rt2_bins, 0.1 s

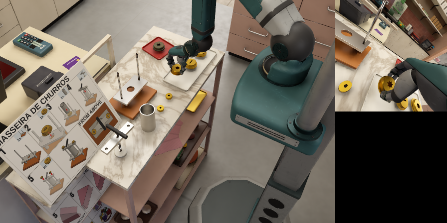R 481 -116 91, 0 0 -100, 95 -30 0, 43, tips 15 17 125, 22 74 125, 4 76 125. Base. Camera -27 812 1135, 32 -53 -78, -86 -51 0

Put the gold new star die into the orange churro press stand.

0 129 140 133 128 128 135 181 128 128 128 128 128 128 128 128 128 128 128 128
